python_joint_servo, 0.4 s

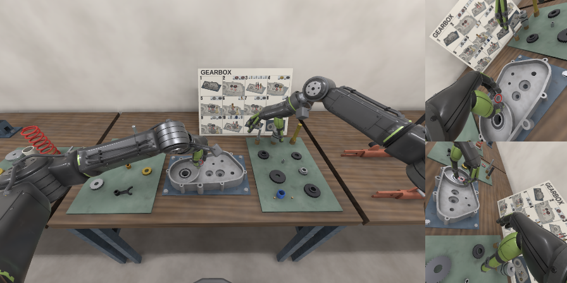R joints 82 43 -77 75 102 -64 -34, 585 -196 123, 0 0 -100, 49 87 0, 96, tips 15 -12 123, 21 106 124, 4 106 125, -13 107 122, -28 104 102. L joints 70 31 -75 111 45 -79 57, 493 43 78, 0 0 -100, -94 33 0, 20, tips 16 -28 124, 24 -63 126, 6 -64 125, -10 -43 56, -22 -42 51. Torso joints 329. Base. Head 0 43. Camera 106 -1 535, 73 0 -68, 0 -100 0
right.servo_j([1.440, 0.759, -1.345, 1.305, 1.782, -1.122, -0.586])
right.gripper.move(0.096)
right.move_thumb(0.015, -0.012, 0.123)
right.move_index(0.021, 0.106, 0.124)
right.move_middle(0.004, 0.106, 0.125)
right.move_ring(-0.013, 0.107, 0.122)
right.move_little(-0.028, 0.104, 0.102)
left.servo_j([1.227, 0.547, -1.310, 1.929, 0.781, -1.377, 0.987])
left.gripper.move(0.020)
left.move_thumb(0.016, -0.028, 0.124)
left.move_index(0.024, -0.063, 0.126)
left.move_middle(0.006, -0.064, 0.125)
left.move_ring(-0.010, -0.043, 0.056)
left.move_little(-0.022, -0.042, 0.051)
torso.move(0.329)
base.move(0.000, 0.000, 0.000)
head.move(-0.001, 0.751)

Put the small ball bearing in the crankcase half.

right.servo_j([1.440, 0.759, -1.344, 1.305, 1.783, -1.123, -0.585])
left.servo_j([1.198, 0.473, -1.368, 1.903, 0.704, -1.370, 1.055])
left.gripper.move(0.006)
left.move_thumb(0.018, -0.043, 0.120)
left.move_index(0.022, -0.054, 0.124)
left.move_middle(0.006, -0.059, 0.123)
left.move_ring(-0.010, -0.043, 0.055)
left.move_little(-0.021, -0.042, 0.051)
head.move(0.001, 0.751)
